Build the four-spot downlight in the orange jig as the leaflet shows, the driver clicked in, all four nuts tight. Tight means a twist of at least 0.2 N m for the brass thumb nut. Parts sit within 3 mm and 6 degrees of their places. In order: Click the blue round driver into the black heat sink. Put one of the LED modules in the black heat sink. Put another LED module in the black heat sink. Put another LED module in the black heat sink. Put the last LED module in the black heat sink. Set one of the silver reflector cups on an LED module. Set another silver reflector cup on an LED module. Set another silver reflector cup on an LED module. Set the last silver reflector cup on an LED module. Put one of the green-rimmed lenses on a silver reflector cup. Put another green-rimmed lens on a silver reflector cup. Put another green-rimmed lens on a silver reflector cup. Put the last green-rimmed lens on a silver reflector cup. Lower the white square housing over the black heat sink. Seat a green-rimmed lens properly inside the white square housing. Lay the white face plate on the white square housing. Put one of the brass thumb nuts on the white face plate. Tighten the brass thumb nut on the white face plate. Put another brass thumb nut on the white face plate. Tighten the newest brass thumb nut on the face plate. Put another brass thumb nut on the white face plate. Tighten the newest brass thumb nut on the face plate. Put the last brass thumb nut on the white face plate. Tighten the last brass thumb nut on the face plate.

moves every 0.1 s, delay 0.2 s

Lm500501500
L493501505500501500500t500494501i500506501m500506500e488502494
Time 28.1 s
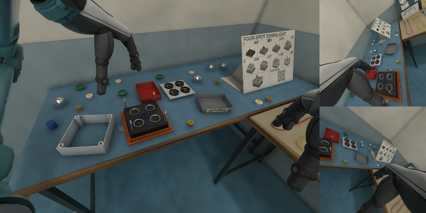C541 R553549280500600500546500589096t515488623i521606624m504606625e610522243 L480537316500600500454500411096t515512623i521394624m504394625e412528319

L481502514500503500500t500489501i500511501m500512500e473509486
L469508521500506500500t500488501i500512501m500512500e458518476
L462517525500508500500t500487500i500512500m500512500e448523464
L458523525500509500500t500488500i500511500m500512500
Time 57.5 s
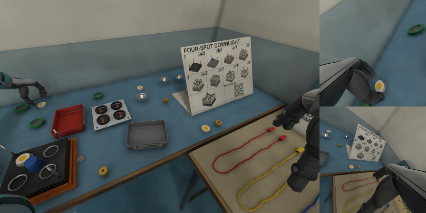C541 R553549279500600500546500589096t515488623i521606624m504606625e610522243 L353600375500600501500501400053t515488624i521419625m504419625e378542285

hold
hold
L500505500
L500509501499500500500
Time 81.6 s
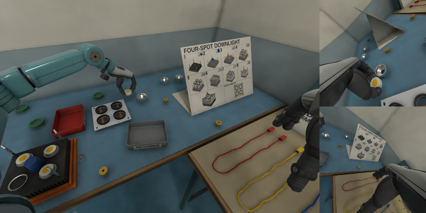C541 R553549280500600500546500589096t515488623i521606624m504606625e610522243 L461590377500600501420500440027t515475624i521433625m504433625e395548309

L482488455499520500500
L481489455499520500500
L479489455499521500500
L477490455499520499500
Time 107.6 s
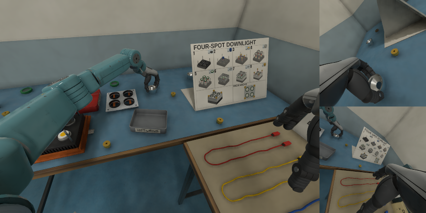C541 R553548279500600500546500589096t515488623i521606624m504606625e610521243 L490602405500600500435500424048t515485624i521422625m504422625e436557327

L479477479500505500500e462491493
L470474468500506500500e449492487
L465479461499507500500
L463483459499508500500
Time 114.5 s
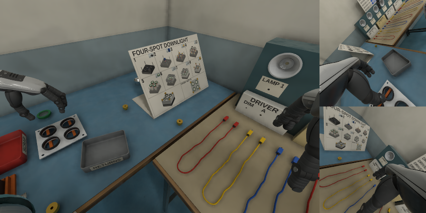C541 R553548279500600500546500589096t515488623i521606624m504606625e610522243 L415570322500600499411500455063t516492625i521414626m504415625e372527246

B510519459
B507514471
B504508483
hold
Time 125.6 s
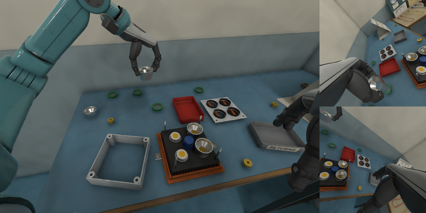C541 R553548279500600500546500589096t515488623i521606624m504606625e610521243 L490550352500600500416500446046t516485625i522425626m504424625e413543321

Lt499490499i499504499m500506499
Lt499491499i499503499
Lt500492499
Lt500490499
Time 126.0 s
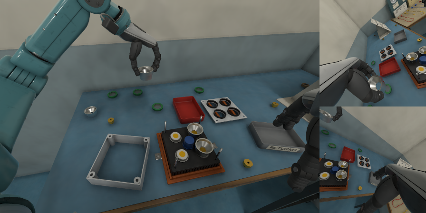C541 R553548279500600500546500589096t515488623i521606624m504606625e610522243 L490550352500600500416500446046t515485624i521425626m504424625e413543321

Lt501488498i500505499m500507498
L504495495500498500500t501487498
L511488486500496500500
L520491475500493500500
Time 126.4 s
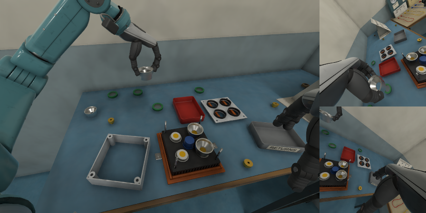C541 R553548279500600500546500589096t515488623i521606624m504606625e610522243 L490550352500600500416500446046t515485624i521425625m504424625e413543321

L528501467500490500500
L530513463500488500500t500488499
L530520462500488500500
L527527464500488500500
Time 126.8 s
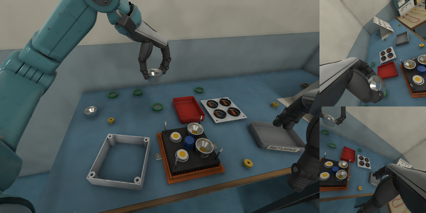C541 R553548279500600500546500589096t515488623i521606624m504606625e610522243 L499548341500600500423500436045t515485624i521425625m503424625e419541324

L525533468500488500500
L521539473499488500500
L517543478499488499500e518509503
L512544485500489499500e512507501
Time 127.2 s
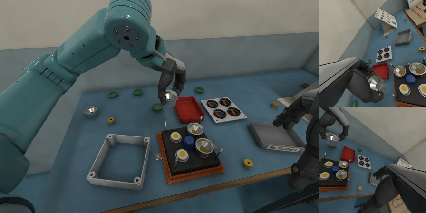C541 R553548279500600500546500589096t515488623i521606624m504606625e610522243 L510561327500600500436500423046t515485625i521425625m503424625e430543327

L509542491500490500500e511512501
L506536494499492500500e511516499
L503528496500494500500e506515499
L500518498e502510499
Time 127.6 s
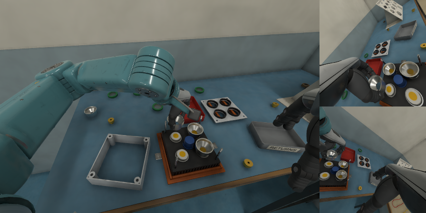C541 R553548279500600500546500589096t515488623i521606624m504606625e610521243 L515580321500600499450500414046t515485625i521425625m503424625e438550328

L500510500500499500500t499487498e498505500
L500505501
hold
hold
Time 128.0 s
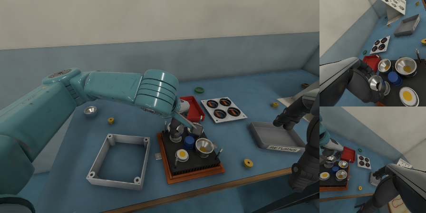C541 R553548279500600500546500589096t515488623i521606624m504606625e610522243 L516586320500600500452500412046t515485624i521425625m503424625e438552328

L500500500
L502503499
L503505498
L503507498
L502507499
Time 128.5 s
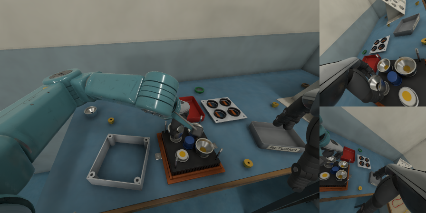C541 R553548279500600500546500589096t515488623i521606624m504606625e610521243 L516587320500600500452500412045t515485624i521425625m503424625e438553328

L501506499
L500505500
L500505500
hold
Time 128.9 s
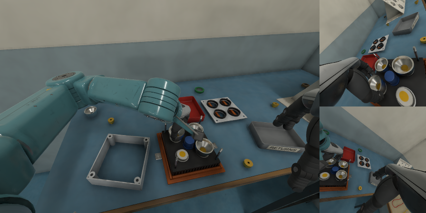C541 R553548279500600500546500589096t515488623i521606624m504606625e610522243 L517589319500600500452500412045t515485624i521425625m503424625e439555327

L500502500
hold
hold
hold
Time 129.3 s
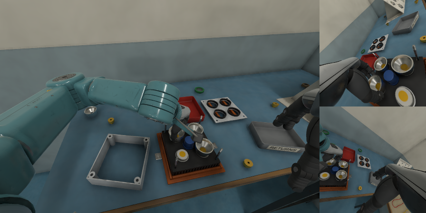C541 R553548279500600500546500589096t515488623i521606624m504606625e610521243 L517591320500600500452500412045t514485624i521425625m503424625e439555327

L499501500t500494499i500502500m501504499
Lt500500501i500501500m500501500
Lt500501500i500499500m500499500
L500500500t500501500i500498500m500498500
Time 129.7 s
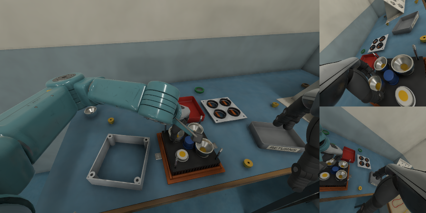C541 R553548279500600500546500589096t515488623i521606624m504606625e610521243 L517591320500600500452500412046t514486624i521425625m504423625e439555327

L500499500t500501500i500497500m500497500
L499498500t500502500i500497500m500497500
L500497499t500506500i500492500m500493500
L499496500t500505500
L491489504500502500500t501503500
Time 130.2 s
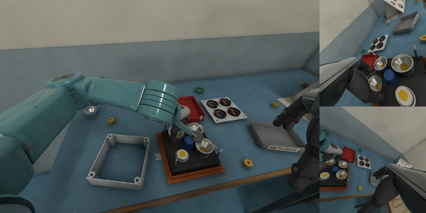C541 R553548279500600500546500589096t515488623i521606624m504606625e610522243 L516590319500600500452500412052t514488625i522422625m504420625e438555327

L480483509500504500500i500497500
L465486515500508500500t501505499i500493500m500494500
L453494520500511500500
L448499521500512500500t500505500
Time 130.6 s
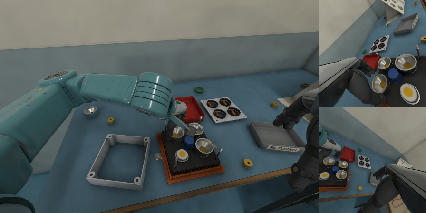C541 R553548279500600500546500589096t515488623i521606624m504606625e610521243 L512586321500600500450500414062t515492625i522415625m504415625e433553327

L448500521500512500500
L448501521500513500500
L447502522500513500500
L446504522500512500500
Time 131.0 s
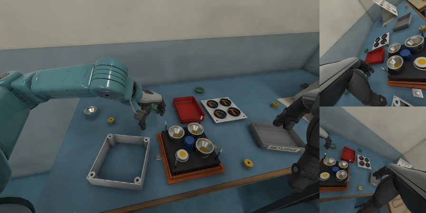C541 R553548279500600500546500589096t515488623i521606624m504606625e610522243 L489585331500600500434500425074t515498624i522409625m504409625e397548311

L447505521500512500500
L447505521500512500500
L447505521500513500500
L448507521500513500500
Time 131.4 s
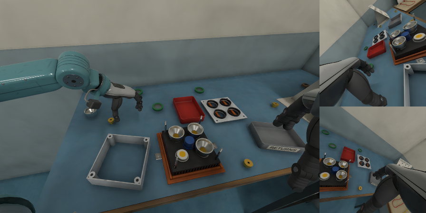C541 R553548279500600500546500589096t515488623i521606624m504606625e610522243 L467586339500600500422500438074t515498624i522409625m504409625e381541292

L449508521500513501500e491497483
L449509521500513501500
L449509521500513500500
L452509519500512500500
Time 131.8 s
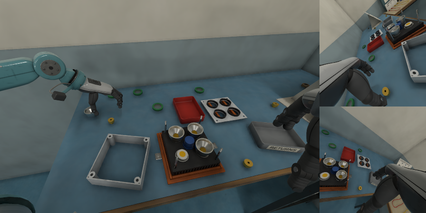C541 R553548279500600500546500589096t515488623i521606624m504606625e610521243 L445589348500600500412500453074t515498624i522409625m504409625e377538284

L458509517501511501500
L469511513501508501500
L479512509500505501500
L489510505
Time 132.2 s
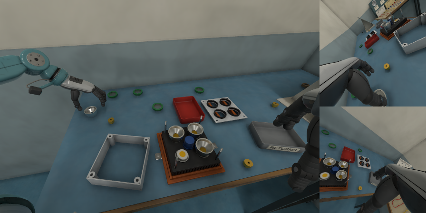C541 R553548279500600500546500589096t515488623i521606624m504606625e610521243 L427592355501600500406501467074t515498624i522409625m504409625e377539285

L497507502500501501500
hold
hold
hold
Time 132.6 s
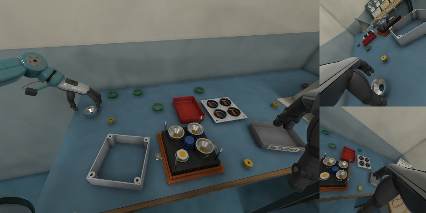C541 R553548279500600500546500589096t515488623i521606624m504606625e610521243 L422597358500600500404500472074t515498624i522409625m504409625e378540287

L499505502
L499510504
L500513504
L500512502t500497500i500504500m501503500
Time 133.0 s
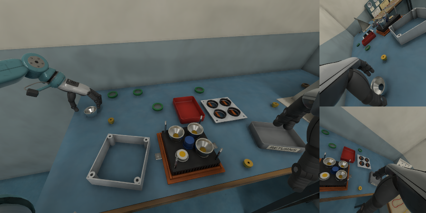C541 R553548279500600500546500589096t515488623i521606624m504606625e610521243 L421598358500600500404500471074t515498624i522409625m504409625e378540287

L501509500t500492500i500509500m501509500
L501505500t500488500i500513500m500512500
L501502500t500489500i500512500m500512500
L500501500t500491500i500505500m500505500
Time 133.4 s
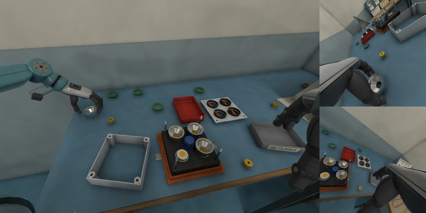C541 R553548279500600500546500589096t515488623i521606624m504606625e610521243 L422602359500600500404500472059t515491625i522417625m504417625e379541288

L500501500t500497500i500503500m500503500
Lt500499500m500501500
Lt500496500i499505500m500502500
Lt500490499i499507499m500503499
L500500500
L502492499500501500500t501488498i500509499m500506499
L507478496500503500500
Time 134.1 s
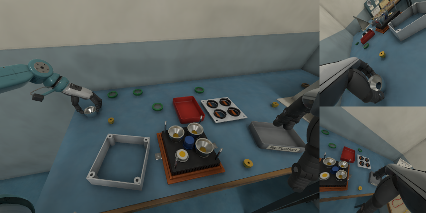C541 R553548279500600500546500589096t515488623i521606624m504606625e610521243 L422603359500600500404500472047t515486625i521424625m504423625e379541289

L517469490500506500500
L528468483500510500500
L537472478500512500500
L542476476500512500500
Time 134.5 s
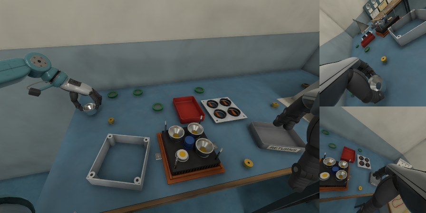C541 R553548279500600500546500589096t515488623i521606624m504606625e610521243 L425595357500600500403500476046t515486624i521425625m504424625e379540288

L544482474499512499500
L544486474499512499500
L544489474500511500500
L545489473500511500500
